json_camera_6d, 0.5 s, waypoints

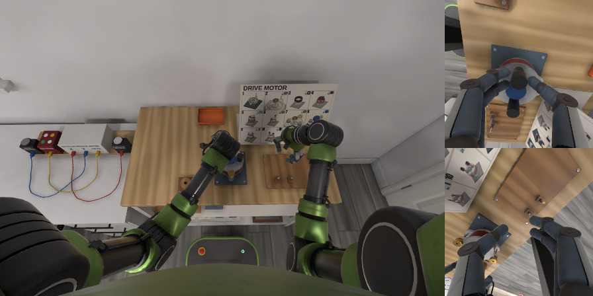R 245 21 836, 0 46 89, 72 62 -33, 35, tips 0 -27 146, 12 26 147, -12 26 147. L -1 34 896, -1 46 89, -8 -89 46, 29, tips 0 23 146, 12 -22 147, -12 -23 147. Base. Head 0 62. Camera 1803, 0 -47 -88
{"right": {"position": [0.245, 0.021, 0.836], "rotation": [0.698, -0.635, 0.331, 0.716, 0.617, -0.326], "gripper": 0.035, "thumb": [0.000, -0.027, 0.146], "index": [0.012, 0.026, 0.147], "middle": [-0.012, 0.026, 0.147]}, "left": {"position": [-0.001, 0.034, 0.896], "rotation": [-0.996, 0.068, -0.051, -0.084, -0.886, 0.456], "gripper": 0.029, "thumb": [0.000, 0.023, 0.146], "index": [0.012, -0.022, 0.147], "middle": [-0.012, -0.023, 0.147]}, "base": [0.000, 0.000, 0.000], "head": [-0.001, 1.082]}

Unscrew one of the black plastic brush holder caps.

{"right": {"position": [0.245, 0.021, 0.836], "rotation": [0.698, -0.635, 0.332, 0.716, 0.617, -0.326], "gripper": 0.035, "thumb": [0.000, -0.027, 0.146], "index": [0.012, 0.026, 0.147], "middle": [-0.012, 0.026, 0.147]}, "left": {"position": [-0.001, 0.033, 0.896], "rotation": [-0.997, 0.063, -0.048, -0.078, -0.885, 0.460], "gripper": 0.018, "thumb": [0.000, 0.018, 0.146], "index": [0.012, -0.016, 0.147], "middle": [-0.012, -0.017, 0.147]}, "base": [0.000, 0.000, 0.000], "head": [0.000, 1.082]}
